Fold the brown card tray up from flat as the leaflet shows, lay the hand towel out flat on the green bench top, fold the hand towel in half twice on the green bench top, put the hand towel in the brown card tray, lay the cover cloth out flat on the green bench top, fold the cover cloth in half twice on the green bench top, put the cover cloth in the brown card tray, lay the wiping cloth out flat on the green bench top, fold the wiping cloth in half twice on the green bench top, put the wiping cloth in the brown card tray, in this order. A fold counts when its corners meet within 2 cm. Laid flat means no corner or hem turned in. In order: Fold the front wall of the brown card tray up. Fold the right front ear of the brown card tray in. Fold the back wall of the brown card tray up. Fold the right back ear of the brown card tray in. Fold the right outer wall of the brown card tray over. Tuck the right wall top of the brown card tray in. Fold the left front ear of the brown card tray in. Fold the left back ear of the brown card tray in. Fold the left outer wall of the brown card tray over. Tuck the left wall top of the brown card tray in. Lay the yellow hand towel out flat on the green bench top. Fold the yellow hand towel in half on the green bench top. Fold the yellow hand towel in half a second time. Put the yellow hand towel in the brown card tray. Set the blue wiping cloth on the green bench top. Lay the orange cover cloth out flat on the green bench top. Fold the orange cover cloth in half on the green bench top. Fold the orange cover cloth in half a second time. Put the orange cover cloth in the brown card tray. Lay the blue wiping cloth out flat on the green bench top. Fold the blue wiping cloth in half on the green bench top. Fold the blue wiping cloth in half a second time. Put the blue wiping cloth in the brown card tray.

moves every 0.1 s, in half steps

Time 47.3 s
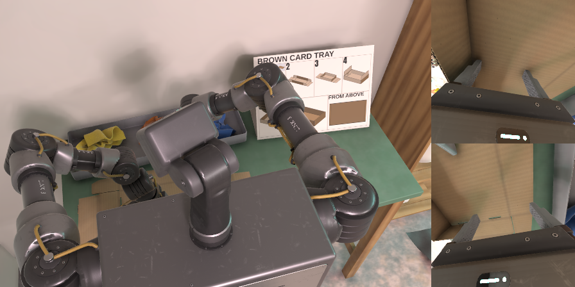C552 R481787444501600496482505598108e530682438 L455796410525597505482500598090e388693397

R497502513496500499500 L499512504
R495502524493500499500 L499506504e504498501
R493504536489500498500 L499502504
R494508537484500497500 L497498503
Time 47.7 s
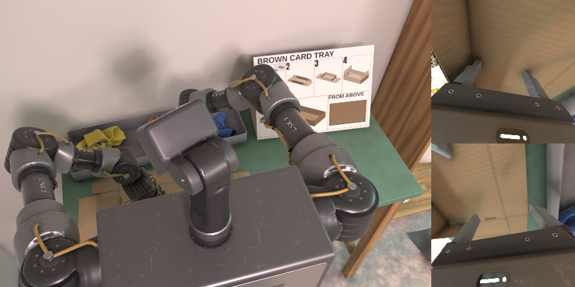C552 R480787449502599490482511598108e527683437 L455796410525597505481500598090e388692398

R495514527483500496500 L500498497
R496514517483500496500 L502498491
R498518506484500497500 L502502491
R502520501489500498500 L501504496
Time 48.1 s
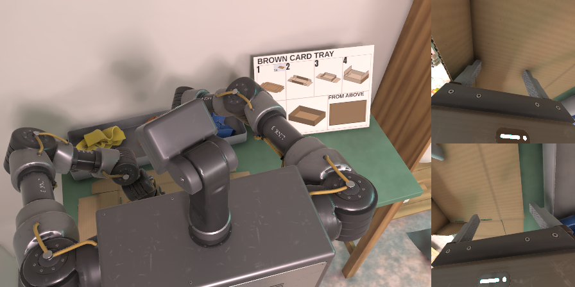C552 R479790452504597477482523596108e517688432 L455796409525597505481500598090e388692397

R502516501 L498502499507500501500
L498498499516498503500
L498494499520496504500
R500500500500500500500 L498492499523496504500
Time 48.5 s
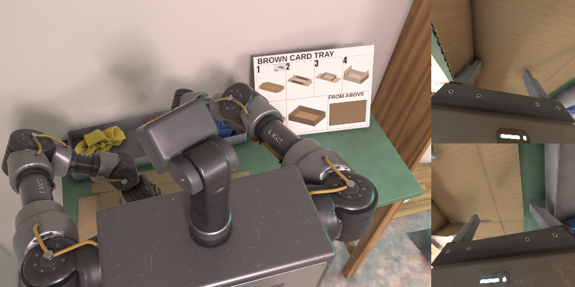C552 R480792452505597476482524595108e515691430 L455795409523596515480490597090e386693397

L498492499526498504500
L497492497526498504500e500508497
L497494497524496505500
L497496497524496505500e495528488
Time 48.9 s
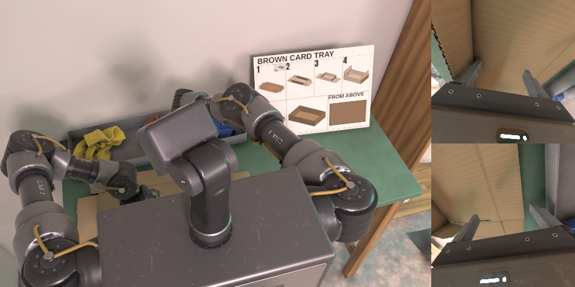C552 R480792452505597476482524595108e515691430 L455792408520593530478474594090e386693396

L497498497524498505500e487540478
L497500497520498504500
L497504500514498502500e493530486
hold
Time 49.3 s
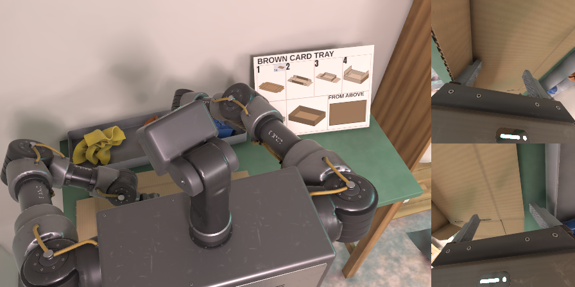C552 R480792452505597476482524595108e515691430 L455791407519590539477466591090e384698394

hold
L498506506506502502500
hold
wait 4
R498500499
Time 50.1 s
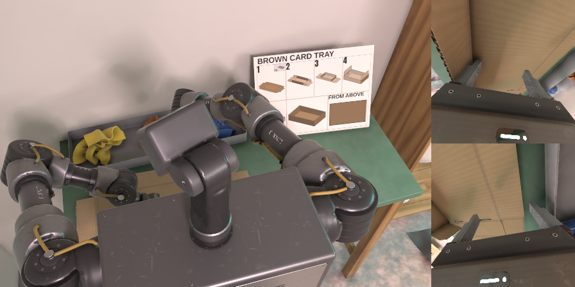C552 R480792452505597476482524595108e515691430 L455791407519590539478466591090e384699394

hold
hold
hold
L499504504509500502500
L497502503
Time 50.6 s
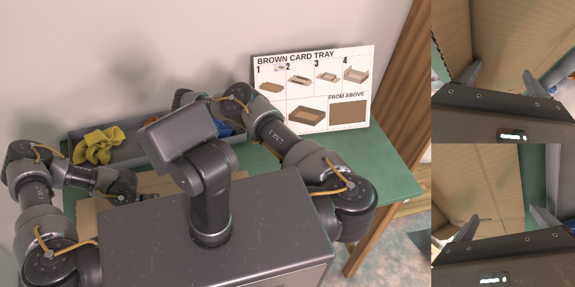C552 R480792452505597476482524595108e515691431 L455791407518590540477464591090e384699394

L497502503509500502500
L497502503509500502500
L497502503509500502500
hold
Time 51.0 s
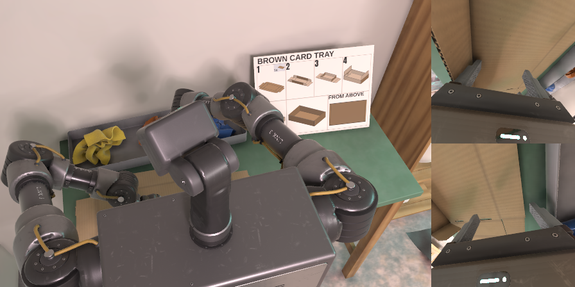C552 R480792452505597476482524595108e515691431 L455790407518589542477462590090e384699393

L499504504
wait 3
L499502504
L499500504
hold
L497500503
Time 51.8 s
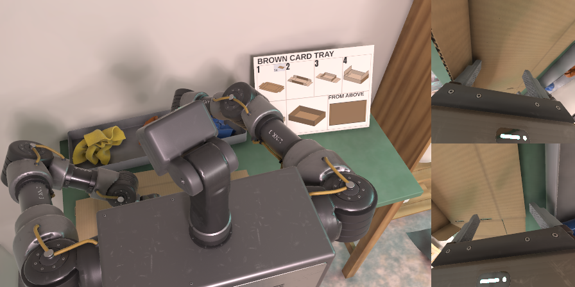C552 R479792452505597476482524595108e515691431 L455790407518589543478461590090e384699393

hold
hold
hold
R490500499502500501500 L500506503491502498500
R480498496 L500512506480502496500
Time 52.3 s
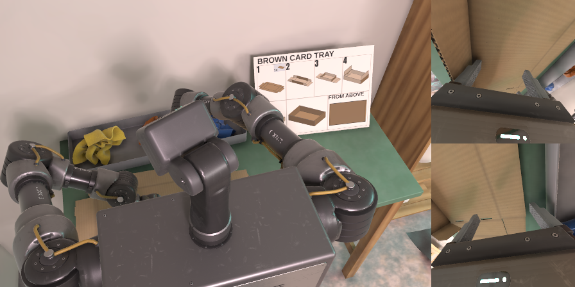C552 R479792452504597476482524595108e515691431 L454790408518589541478463590090e384699393

R467498492504500501500 L501514508471504496500
R460496491507500501500 L502512504467504495500
R453496491507500501500 L505510504466504494500
R448494489509500502500 L503504503468504494496
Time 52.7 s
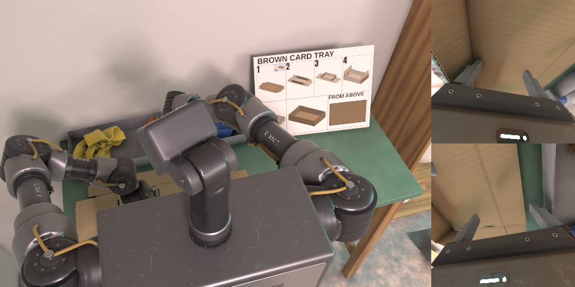C552 R471791450504598480482520596108e510691428 L455793409522595520479484596090e384695395

R450496491507500501500 L503488500476504497500
R456494493507500501500 L501468496482502503490e517460520
R461496493507500501500 L507450492486502507500
R473498495 L511436491489502512486
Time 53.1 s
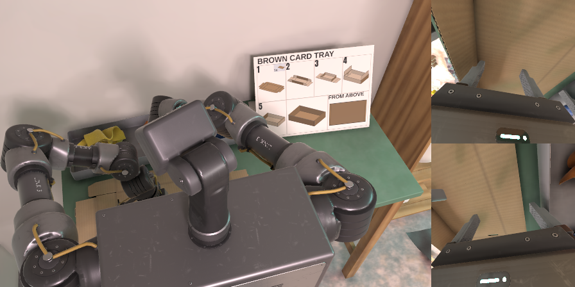C552 R462790449503599485482515597108e503691423 L455788408522597506481498598076e387688398

R486500498 L520434486493500515500
R496500499 L526440480496500517491
L529462467503500518500
L531482458507500517497
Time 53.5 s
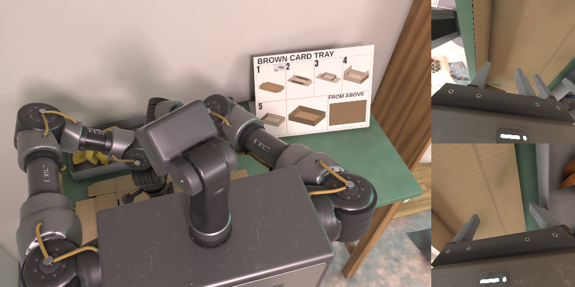C552 R460790448503599486482515597108e501691422 L460776404511599504481498598053e398678405

L531496455509500514500e583488527
L527498463509500511500
L517498475
L506500490
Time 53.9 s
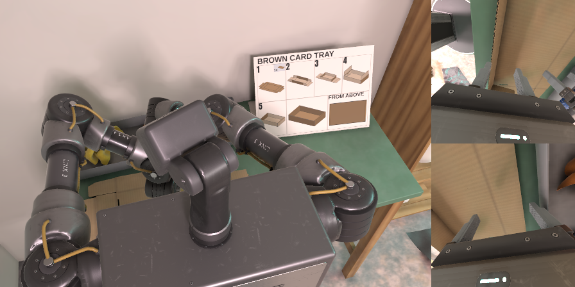C552 R460790448503599486482514597108e501691422 L465775397504599510481491598050e412677409

hold
hold
hold
hold
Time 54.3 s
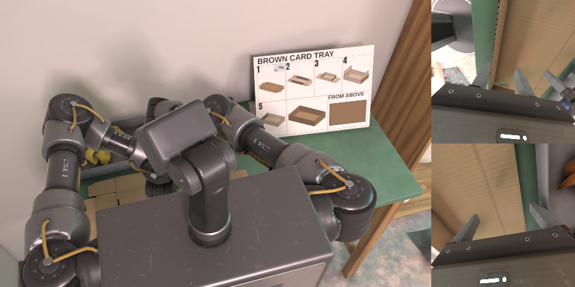C552 R460790448503599486482514597108e501691422 L465776397504599509481492598050e412677409

hold
R504498498 L503500497
hold
hold
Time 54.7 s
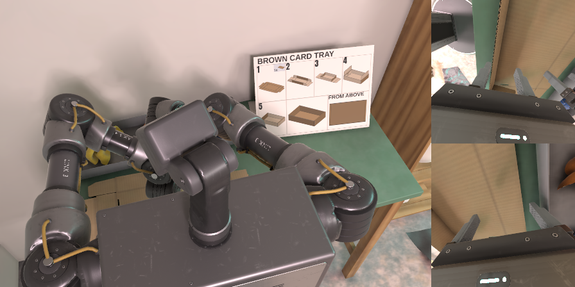C552 R461790448503599486482514597108e502691422 L465776396504599509481492598050e413677409

hold
R495504496500498500500 L505506485506496505496
R490506494500496500500 L509516471512494511494
R489508491500496500500 L513528466518496513500
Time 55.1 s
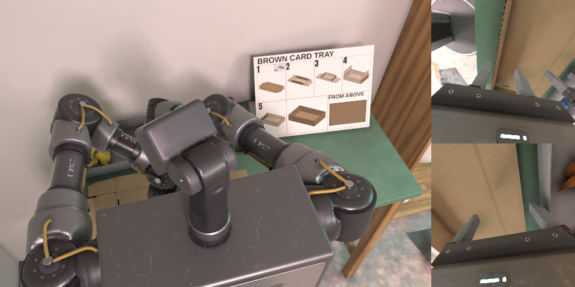C552 R460790448503599486481514597108e501692421 L465776395502599512480489597050e419679410

R492506493502496501500 L511538475519496511500
R494506495 L506550490516498506500
L502556504510500504500
L494554516506500502500
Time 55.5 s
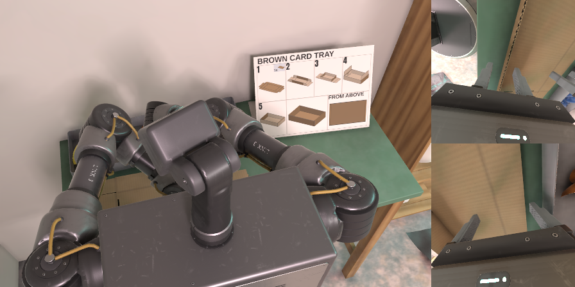C552 R458792447503599486479514597108e499693420 L467786391495597523479476595044e431688409

L493544518504500501500
L495526512
hold
hold
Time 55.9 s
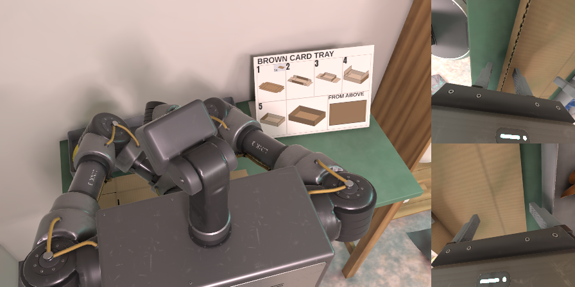C552 R458792447503599486479514597108e499693420 L466793393494597525479474594044e430693408

L502500501500500500460
L500500500500500500460
L500500500500500500460
L500500500500500500470
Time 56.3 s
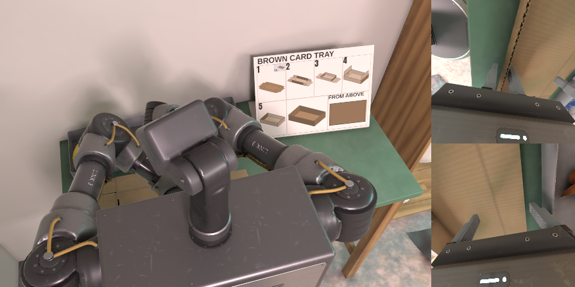C552 R458792447503599486479514597108e499693420 L467793393494597525479474594016e430693408

hold
hold
hold
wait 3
L500498500
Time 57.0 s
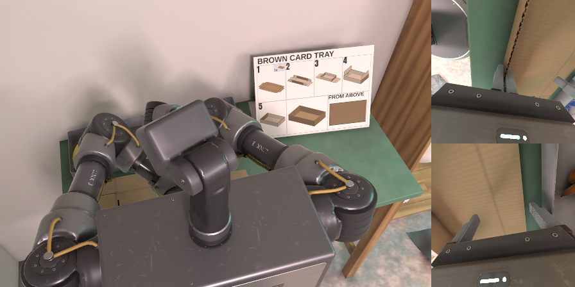C552 R458792447503599486479514597108e499693420 L467793393494597525479474594002e430693408

R498500499
hold
hold
hold
L500496500501500498500
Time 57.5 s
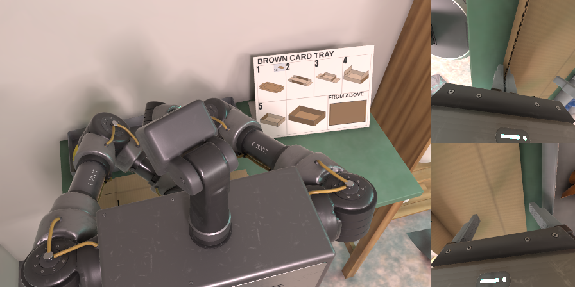C552 R458792447503599486479514597108e499693420 L467792394494597525479474594002e429693408

L497492500501500496500
L497488500502500491500
L498484499502500489500
R500500500 L497480497503500484500
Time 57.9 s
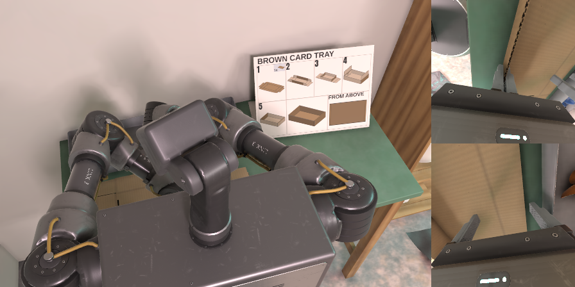C552 R458792447503599486479514597108e499693420 L466790393499597526478474594002e426692408

L497478497504500483500
L496478499504500483500
L497480500504500483500
L497486500503500484500
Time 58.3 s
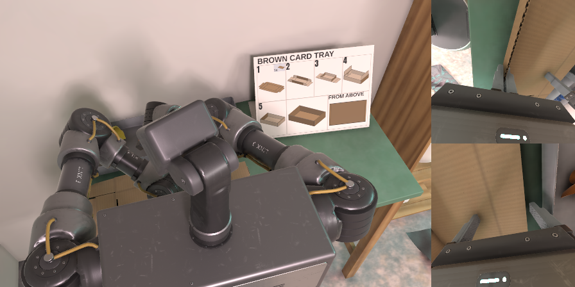C552 R458792447503599486479514597108e499693420 L465785393506596527476475594002e419689408

L498492499503500487500
L500496500
hold
hold
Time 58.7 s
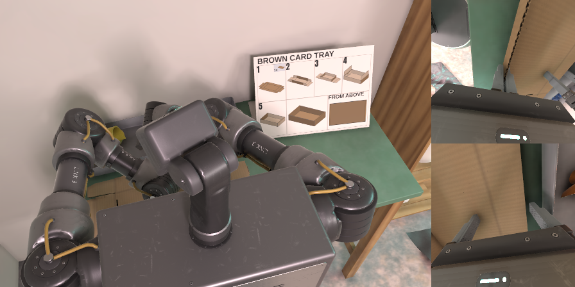C552 R458792447503599486479514597108e499693420 L465784393508596528476475594002e416689408

R500506497493500499500e488506487
R501506496487500497500e480510480 Le483502496
R501502496487500497500
R503500497
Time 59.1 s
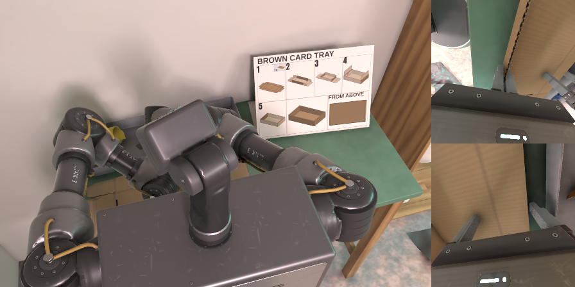C552 R458792446504598479480521596108e496694417 L464784393508596528475475594002e416688408

hold
hold
hold
hold
R501502498498500506500
